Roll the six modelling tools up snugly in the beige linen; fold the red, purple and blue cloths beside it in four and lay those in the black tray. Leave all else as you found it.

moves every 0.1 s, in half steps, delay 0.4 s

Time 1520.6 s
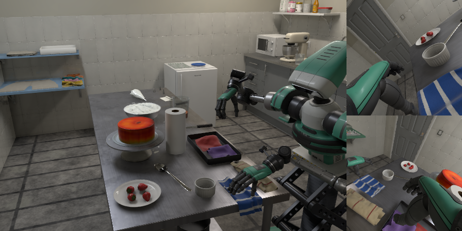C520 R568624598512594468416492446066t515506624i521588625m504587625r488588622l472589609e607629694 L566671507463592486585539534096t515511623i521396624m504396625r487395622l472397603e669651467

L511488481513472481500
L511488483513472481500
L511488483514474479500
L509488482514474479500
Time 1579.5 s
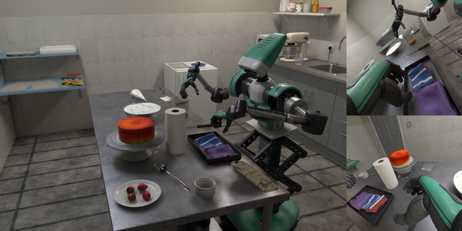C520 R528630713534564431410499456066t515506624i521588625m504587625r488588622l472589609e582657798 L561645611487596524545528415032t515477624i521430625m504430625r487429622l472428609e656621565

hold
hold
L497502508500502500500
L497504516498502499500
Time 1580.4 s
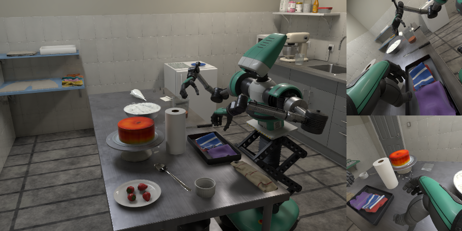C520 R528630713534565431410499456066t515506624i521588625m504587625r488588622l472589609e582657798 L561644613488597521546524415032t515477624i521430625m504430625r487429622l472428609e654621565

L487522568489510496500
L488522564489508496500
L490524560491508497500
L492526552492506497500
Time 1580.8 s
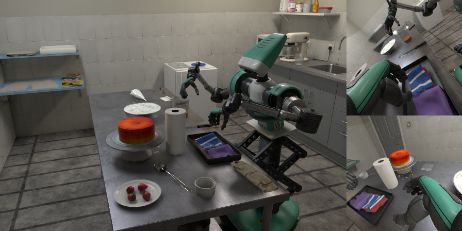C520 R528630713534565431410499456066t515506624i521588625m504587625r488588622l472589609e582657798 L558649626494599514541516410032t515477624i521430625m504430625r487429622l472428609e644620565

L495532545492506497500
L496534535492504497500e470498508
L496536528494504498500
L497534522494504498500
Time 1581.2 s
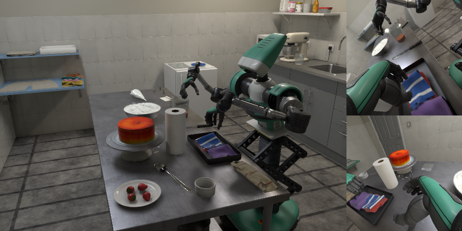C520 R528630713534565431410499456066t515506624i521588625m504587625r488588622l472589609e582657798 L556653637497600508537509407032t515477624i521430625m504430625r487429622l472428609e633620567

L496534518
L495528513496502499500
L497524509
L499522504
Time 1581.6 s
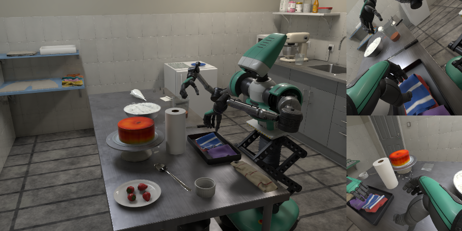C520 R528630713534565431410499456066t515506624i521588625m504587625r488588622l472589609e582657798 L556661644499600503534503406032t515477624i521430625m504430625r487429622l472428609e627621569

L501522503
L502522501
L502522501
L500522500
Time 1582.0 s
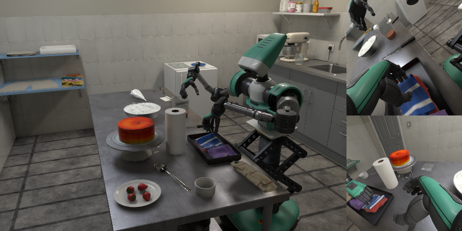C520 R528630713534564431410499456066t515506624i521588625m504587625r488588622l472589609e582657798 L555666646500600501532500405032t515477624i521430625m504430625r487429622l472428609e624623570

L500522500
L500522500
L500520500
L500518500
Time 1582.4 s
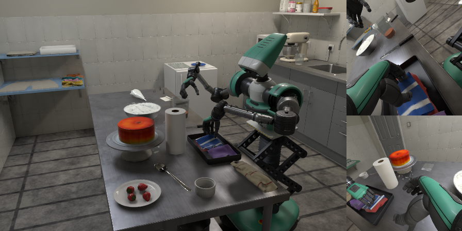C520 R528630713534565431410499456066t515506624i521588625m504587625r488588622l472589609e582657798 L555671646500600501532501405032t515477624i521430625m504430625r487429622l472428609e625625570

L500514500
L500510500e500496500
L500508500
hold
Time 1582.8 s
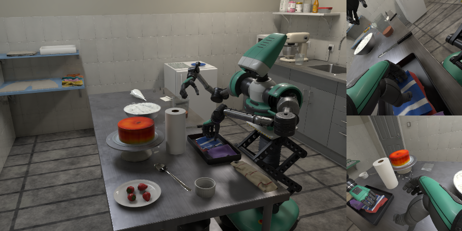C520 R528630713534565431410499456066t515506624i521588625m504587625r488588622l472589609e582657798 L555676646500600501532501405032t515477624i521430625m504430625r487429622l472428609e625626570

L502502501
hold
hold
hold
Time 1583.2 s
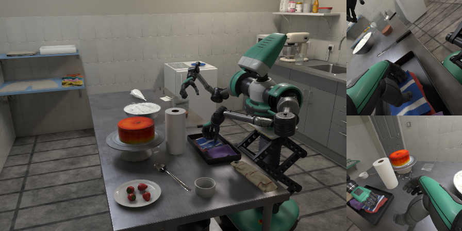C520 R528630713534565431410499456066t515506624i521588625m504587625r488588622l472589609e582657798 L555678646500600501532501405032t515477624i521430625m504430625r487429622l472428609e625626570

L500502500
hold
L500504500
L500504500
L500504500
L500504500
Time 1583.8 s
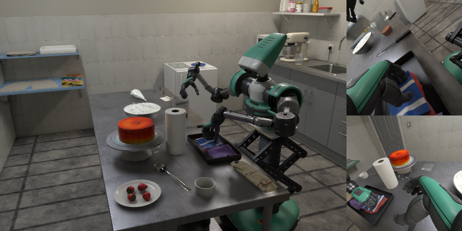C520 R528630713534564431410499456066t515506624i521588625m504587625r488588622l472589609e582657798 L555678646500600501532501405032t515477624i521430625m504430625r487429622l472428609e625626570

L500504500
L500504500
hold
hold
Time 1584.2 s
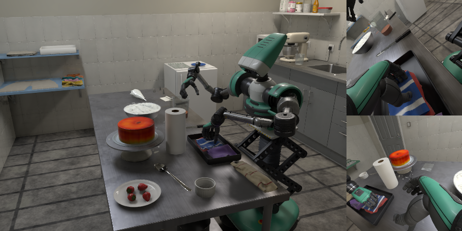C520 R528630713534564431410499456066t515506624i521588625m504587625r488588622l472589609e582657798 L555679646500600501532501405032t515477624i521430625m504430625r487429622l472428609e625626570

L500502500i500499500m500499500
L500504500
Lm500499501
hold
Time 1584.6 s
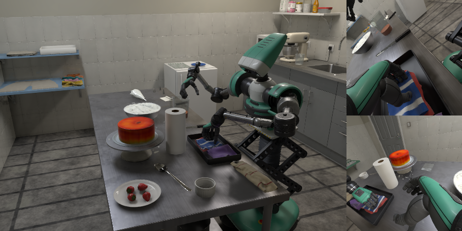C520 R528630713534564431410499456066t515506624i521588625m504587625r488588622l472589609e582657798 L555680646500600501532501405032t515477624i521430625m504430625r487429622l472428609e625627570

Lm500498501
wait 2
L501498498t500500501
L503496499i500500501
L502490501
L500486500
L500480500t500500499
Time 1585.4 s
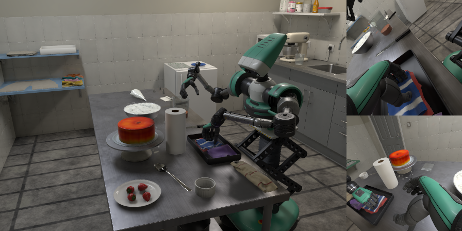C520 R528630713534564431410499456066t515506624i521588625m504587625r488588622l472589609e582657798 L555680646500600501532501405032t515477624i521430625m504429625r487429622l472428609e625627570

L500478500i500500499m500501500
L502476501
L502478501498498499500
L500476500
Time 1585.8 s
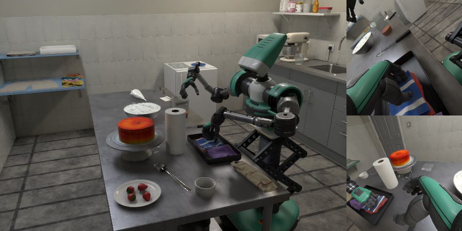C520 R528630713534564431410499456066t515506624i521588625m504587625r488588622l472589609e582657798 L555677646500600501532501405033t515477625i521429626m504428626r487429622l472428609e625626570

L500476500
L501474496502500501500
L503472492
L504468489504498501500
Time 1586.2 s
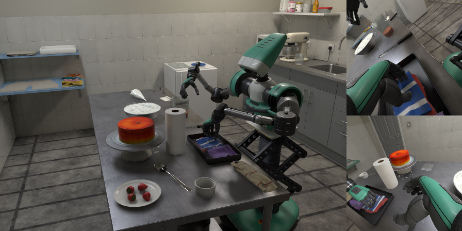C520 R528630713534564431410499456066t515506624i521588625m504587625r488588622l472589609e582657798 L555673646500600500533500406032t515477624i521430625m504429626r487429622l472428609e625624570

L503464484504496501500
L505462479506496502500
L509460475506498502500
L511460470508496503500
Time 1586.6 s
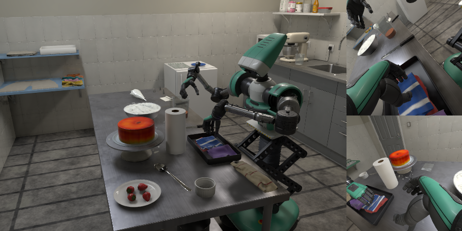C520 R528630713534564431410499456066t515506624i521588625m504587625r488588622l472589609e582657798 L555666645499600502534502406032t515477624i521430625m504429626r487429622l472428609e627623569

L511462462508494503500
L511464455508494503500
L511466451509494505500
L511466444509492505500
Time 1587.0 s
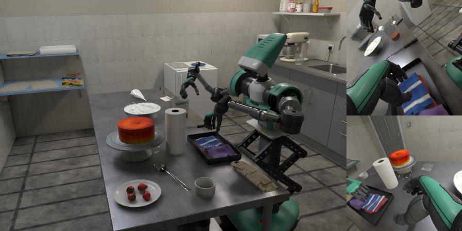C520 R528630713534564431410499456066t515506624i521588625m504587625r488588622l472589609e582657798 L557658640497600506536506407032t515477624i521430625m504429626r487429622l472428609e633622567

L510468442509490503500
L510468442511490504500
L511468444511492504500
L511470451509492503500
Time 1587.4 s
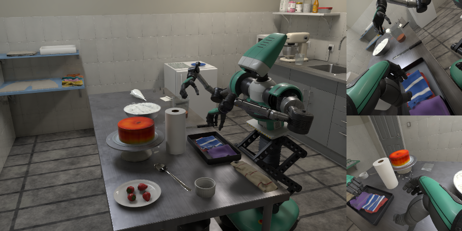C520 R528630713534564431410499456066t515506624i521588625m504587625r488588622l472589609e582657798 L559650628493599512541514410032t515477624i521430625m504429626r487429622l472428609e643621565

L510474459506494502500
L509482469504496501500
L505488480504498501500
L501494492502498501500
